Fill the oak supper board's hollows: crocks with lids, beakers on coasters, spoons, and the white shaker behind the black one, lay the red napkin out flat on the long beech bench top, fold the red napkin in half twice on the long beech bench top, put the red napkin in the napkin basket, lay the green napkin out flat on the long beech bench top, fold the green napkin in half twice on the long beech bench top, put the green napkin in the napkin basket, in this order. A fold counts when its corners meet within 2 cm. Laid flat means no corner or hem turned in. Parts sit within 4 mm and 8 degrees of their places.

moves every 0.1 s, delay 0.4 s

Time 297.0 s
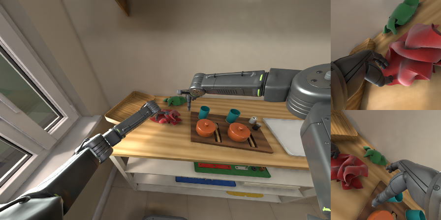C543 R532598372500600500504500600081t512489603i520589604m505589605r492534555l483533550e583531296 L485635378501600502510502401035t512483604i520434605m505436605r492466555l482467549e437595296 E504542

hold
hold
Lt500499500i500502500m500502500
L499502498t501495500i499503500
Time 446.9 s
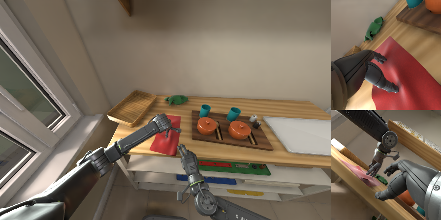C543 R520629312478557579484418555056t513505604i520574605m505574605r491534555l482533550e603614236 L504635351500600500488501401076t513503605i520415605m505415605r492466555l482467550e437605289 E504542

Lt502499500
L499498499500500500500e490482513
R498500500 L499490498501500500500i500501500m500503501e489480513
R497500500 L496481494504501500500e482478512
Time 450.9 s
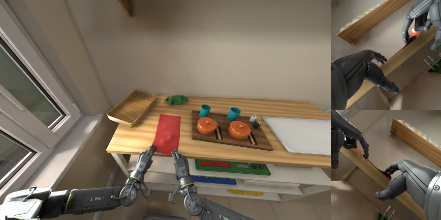C543 R513642313479557579485418555053t513507604i520572605m505572605r491534555l482533550e594620238 L484644317528557577479582447074t513504605i520418605m505417605r492466555l482467550e400607257 E504542

R503496498t500504500i500495500m500495500r500500501l500500501 L505495496t500492499i500508500m500507500r500500498l500500498
R503496497t500502500i500495500m500495500 L505495496t500491498i500509500m500508499r500500498l500500498
R503496497t500503500i500495500m500495500 L504495495t500513498i500499499m500503500r500501503l500500503e501499503
R503496497t500503500i500495500m500495500 L504495496t499510499i500503499m500505500
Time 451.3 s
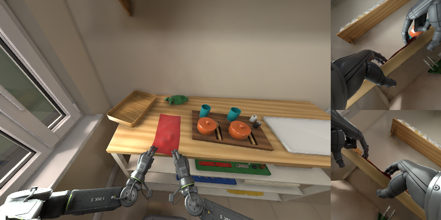C543 R514641313479558579485418556042t513514604i520569605m505569605r491534555l482533549e595619237 L485643317529557577479582446051t513487606i520423606m505424605r492466553l483467548e400607256 E504542

R502496498t500503500i500495500m500495500 L504494496t500503499i500508499m500507500r500500503
R502496498t500503500i500494500m500495500 L505494496i500511500m500505500
R502495498t500503500i500494500m500495500 L505495496t500494500i500511500m500507500
R503495498t500503501i500494500m500494500 L504495496t500496500i500505500
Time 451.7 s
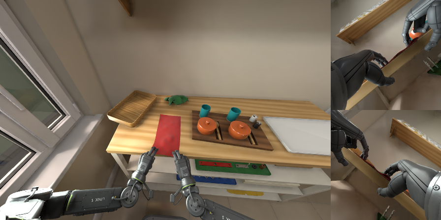C543 R514640312479558579485418556035t513516604i520564605m505564605r491534556l482533550e596618236 L487642315529557577479582446049t513490605i519427606m505429605r492467554l482467549e401607256 E504542

R503496498t500506501i500494500m500494500 L504495496t500494500i500506500m500507500
R504497498t500504500i500494500m500494500 L504495496t500490500i500506500
R504497497t500506500i500493500m500494500 L504494496t500489500i500508500m500507500
R503497497t500506499m500494499 L504495496t500490500
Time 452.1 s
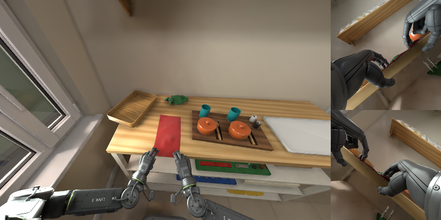C543 R515639312479558579485418556025t513520604i520557606m505557606r491534556l482533550e597618236 L488640315529558577479582446035t513485604i520438606m505437605r492466555l482467550e401607257 E504542

R503496497i499492499m500493499 L504495496t500497500i500507500m500505500
R503496498t500505500i499491499m500493499 L504495496t500497500i500507500m500505500
R503497498i500492499m500494499 L504495496t500496500i500507500m500505500
R502498498t500504500i500493499m499494499 L503496497i500508499m500506500
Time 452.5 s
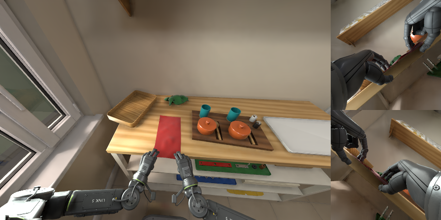C543 R516638311479557579485418555013t513526605i521552606m506552606r491534556l482533550e598617236 L489639314529558577479582446016t513474604i520445606m505445606r492466555l482467550e401608256 E504542

Rt500505500i500493499m499494500 Lt500496500i500508499m500506500
Rt500506499i499494498m500494499 Lt500496500i500507499m500506500
Rt500507499m500493499 L500499499t500495499i500507498m500506499
Rt500508498i498496499m500495498 L500500499t499494500m500507499
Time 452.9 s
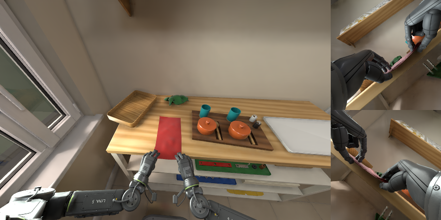C543 R517637311479558579485418556002t513530605i521544606m506546606r491534556l482533550e599617235 L491637313529558577479582446006t513470605i520452606m505451606r492466555l482467550e402608256 E504542

Rt501517494i497493497m498491495r500500498l500500498 Lt499493499i499503499m500508498
Rt502525490i495489495m498487492 Lt500494498i498504499m500505498
Rt503527488i495487494m498485491r500500497l501500498 Lt501484494i496510497m499510495r500500499l500500498
Ri494488494l501501498 Lt502477490i495514494m498514492r500500497
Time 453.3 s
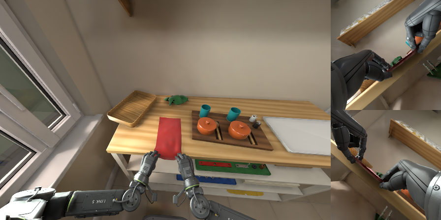C543 R517637311479557579485418555000t513530606i521540605m506545607r491534556l482533550e599617236 L491637313529557577479582446001t513469605i522456606m505454607r492466555l482467550e402608257 E504542

Rm499486492r500500498 Lt502474488i495515493m498515491l501500498
Ri495488494r500500498l500500498 Lr500500498l501500498
Rr500500498l500500498 Lr500500498
Rr500500498 Lr500500498l500500498
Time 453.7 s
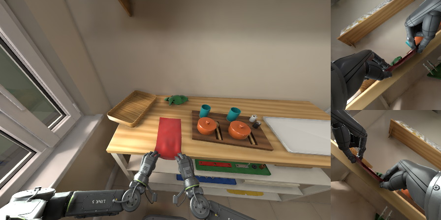C543 R517637311479557579485418555000t513531605i520540605m506544606r491534553l482533548e599617236 L491636313529557577480582447000t513467605i521456606m507455607r492466554l482467549e402608257 E504542

Rr500500498l500500498 Lr500500498l500500498
Rr500501498 Li498516494r500500498
Rr500501498l500501498 Lr500500498l500500498
Rr500501498 Lm497515492r500499498
Lt501474488l500499499
Rr500501499 Ll500499499
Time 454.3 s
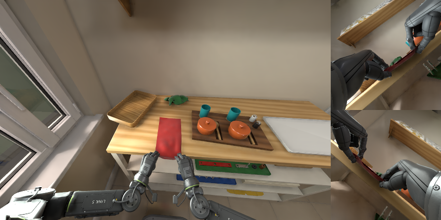C543 R517637311479557579485418555000t514531605i522540605m506544606r491534550l482534545e599617236 L491636313529557577480582447000t512467605i518455606m507455607r492466550l482467546e402608257 E504542

Lm498515492r499499499
Ll500499499
hold
Lr500499499
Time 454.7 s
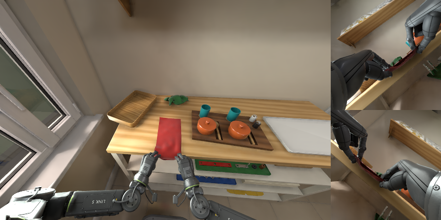C543 R517637311479557579485418555000t514531605i522540605m506544606r492536547l482535543e599617236 L491636313529557577480582447000t514467605i524458606m506456607r492465548l482466543e402608257 E504542

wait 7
R501496501498500501500 L500498501497500500500
R501491503496500501500 L501493503495500501500
R501483506494500501500 L501484506493500501500
R500476509491500501500i494489495 L501476509491500501500
R501472513489499501500 L501472513488500501500
R501471516487499501500e506492524 L501471516486500501500
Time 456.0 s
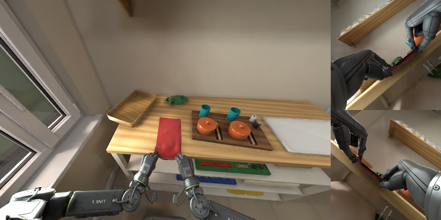C543 R517636311479558579485419556000t514531605i522540605m506543606r492536547l482535543e599616236 L491636313529558576480581446000t514467605i523458606m506456607r491464547l482465543e401608257 E504542

R502472520485499501500i496488494m498488493 L501472520484501501500
R503473523484499501500 L501473523484501501500e497480528
R503475526483499501500 L502474527483501501500
R503477528483499501500 L502476528483501501500
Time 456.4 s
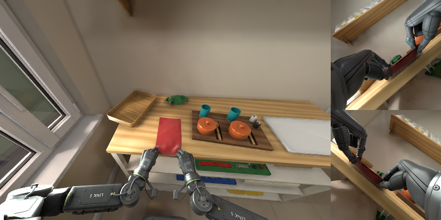C543 R517630314478565573486424564000t513532605i519540605m506543606r492536547l482535543e601615239 L491630316528566570479575437000t514467605i523458606m506457606r491464547l482465543e400605260 E504542

R502479530483499500500 L502478530483501501500
R502481531483499500500 L502481532483501501500
R502484532483499501500 L502484534483501502500
R503487534483499501500e498478539 L502486535484501501500
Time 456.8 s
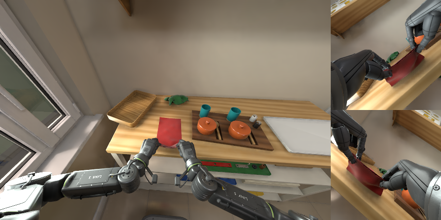C543 R518622321477576560486436576000t513533605i520541605m504542605r492536547l482535543e601611250 L491622323528577557478563425000t514467605i523458605m506458606r491464547l482465543e399598268 E504542

R504490536483499501500 L503489536484501501500
R504491537484499501500 L503491536484501501500
R503493537485499501500 L503494537485501501500e513478527
R502495536485499501500 L503497537485501501500
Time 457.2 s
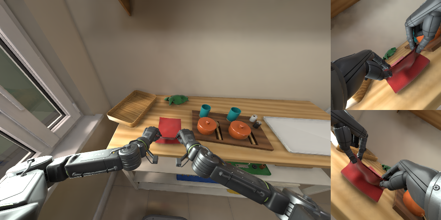C543 R518617331476586545486451586000t514534605i520541605m504541605r492536547l482535543e600606262 L492617332528587541477548415000t514467605i523458605m506458606r491464547l482465543e401592277 E504542

R503498536486499501500 L503500538486500501500
R504501537486499501500 L504502537487500501500
R504505536488500501500 L503506536488500501500i493512495
R504509534489500501500 L502509535489500501500
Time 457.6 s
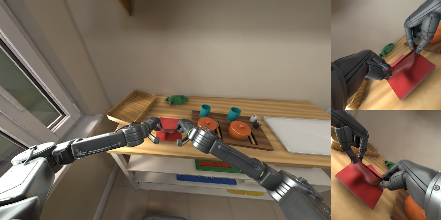C543 R518615341475592529484467593000t514534605i520541605m504541605r492536547l482535543e598600273 L493615343527593526475532409000t514467605i523459605m506458606r491464547l482465543e404586285 E504542

R503513532491500500500 L502513534491501501500
R503516531492500500500 L502516532492500501500
R503519529492500500500 L503519531493500501500
R504520528493500500500 L503521529493500501500
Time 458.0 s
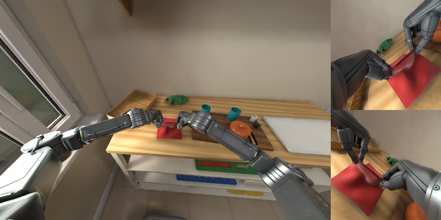C543 R519616352474596515484481597000t514534605i520541605m504541605r492536547l482535543e593596280 L494616354526596512474519405000t514467605i523459605m506458606r491464547l482465543e410582291 E504542

R504522526493499500500e483493514 L503522527494501501500
R503522523494499500500e483494513 L502522524495501501500
R503520518e485495510 L501519519496501501500
R502515513497500500500 L500516514497500501500
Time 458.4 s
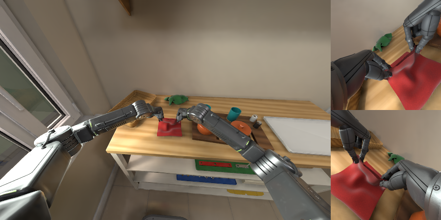C543 R519621362474596505483490598000t514534605i520541605m504541605r492536547l482535543e588594285 L494621364526597502474509404000t514467605i523459605m506458606r491464547l482465543e417581296 E504542

R502510507
L500505503
hold
hold
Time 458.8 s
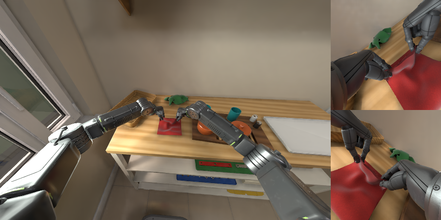C543 R520628368474597498482497598000t514534605i520541605m504541605r492536547l482535543e583593288 L495628371525597496472503404000t514467605i523459605m506458606r491464547l482465543e423582298 E504542

hold
R501502500 L499501501
R502504501 L499503502
R502507502500500499500 L498505503
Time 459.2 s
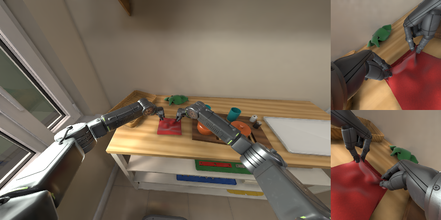C543 R520630370474597497482498598000t514534605i520542605m504541605r492536547l482535543e582593288 L495631373525597495473502404000t514467605i523459605m506458606r491464547l482465543e425583299 E504542

R503507502 L498505503501500499500
R502505502
L498502500
hold
R501501499
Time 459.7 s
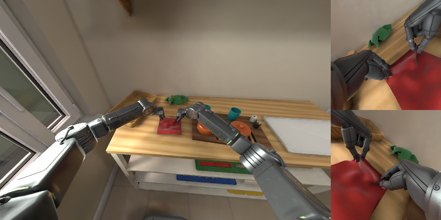C543 R520632371475597497482498598000t514534605i520542605m504541605r492536547l482535543e582593288 L495632374525597495473502404000t514467605i523459605m506458606r491464547l482465543e425583299 E504542

hold
hold
R500499499 L500499499
hold
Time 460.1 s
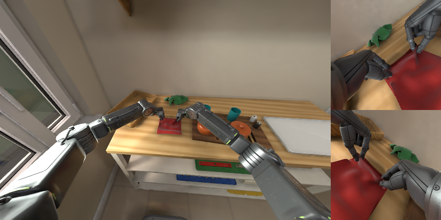C543 R521632371475597498482498598000t514534605i521542606m504540604r492536547l482535543e581593289 L495632374526597496473503404000t514467605i523459605m506458606r491464547l482465543e425583299 E504542

hold
hold
L500499499
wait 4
Rt501520491i496488495m500493496 Lt501477490i494510496m499509494
Rt500507496i499499499m501503499r500500502l500500502 Lt500491496i497501499m499499498r500500503l500500501
Rt498491500i500513501m501514501r500498507l501498504 Lt499507499i498489501m500487500r500502507l501501504
Rt498486500i499513500m500516501r500499505l500499504 Lt499513499i499484500m500485499r500501505l501502506
Rt498484500i499516499m500517501 Lt499515500i499483499m500484500
Rt499491500i499509499m500508500r500500502l500500501 Lt499509500i499490499m499492500r500500502l500501503
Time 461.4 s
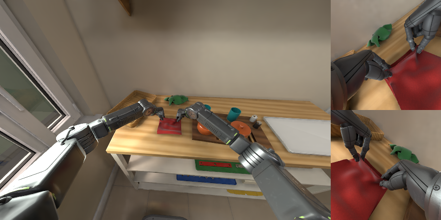C543 R521632371475597497482498598000t515534605i521542606m505541605r492536547l482535543e581593289 L495632374525597495473503404000t514467605i522458605m507458606r491464547l482465543e425583299 E504542

Rt500497500m500503500l500500501 Lt500503500m499498500
Rl500500501 Ll500500501
Rm500499500r500500501l500500501 Li500501500m500501500r500500501
Ri500499500l501499502
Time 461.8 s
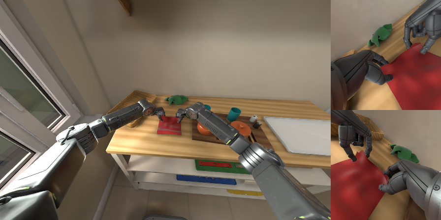C543 R521632371475597497482498598025t513521604i520557606m505558605r492535553l482534547e581593288 L495632374525597495473503404025t513479604i520442605m506442605r492465553l482467549e425583299 E504542

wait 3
R502497500 L498497500
R504495500 L496493501
R506490501 L494488502500500501500
R506484501 L493483502
R508480500 L490480501
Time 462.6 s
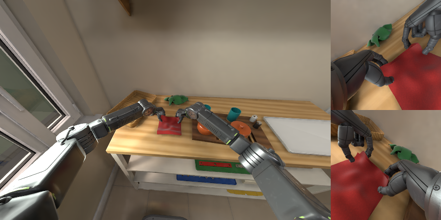C543 R521632371475597497482498598027t513519604i520558605m505559605r492534555l482533550e581593288 L495632374525597495473503404027t513481604i520442605m505441605r492466555l482467550e425583299 E504542

R509478498 L487478499
R510478496 L485478498
R509478495 L485478497
R509479495 L485479497
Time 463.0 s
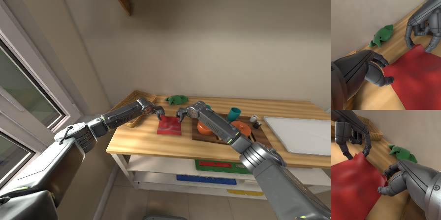C543 R522629372475597497482498598027t513519604i520558605m505559605r492534555l482533550e583591289 L493629375525597495473502404027t513481604i520442605m505441605r492466555l482467550e424581299 E504542

R510480495 L486480497
R508483495 L487483497
R507487496 L490487497
L494491497
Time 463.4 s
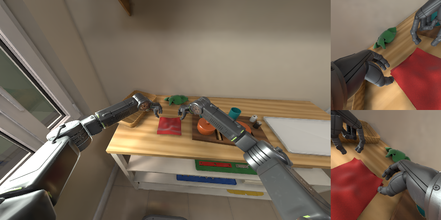C543 R525623371475597498482498598027t513519604i520558605m505559605r492534555l482533550e586589289 L488622375525597496473503404027t513481604i520442605m505441605r492466555l482467550e419579298 E504542

hold
R501498499
hold
hold
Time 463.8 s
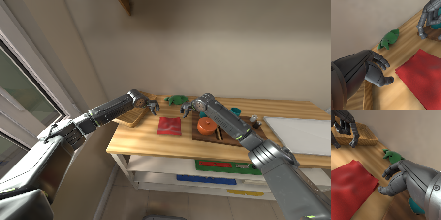C543 R528618370475597498482498598027t513519604i520558605m505559605r492534555l482533550e588588288 L485617374525597495473502404027t513481604i520442605m505441605r492466555l482467550e416577297 E504542

L502500494t500498500
L504501487500500501500t500493499i500503500m500503500r500500499l500500499
L507503477500500503500t500496500i500504500m500504500r500501501l500500501
L509505469500500504500t500496499i500503499m500502499r500501500l500499500
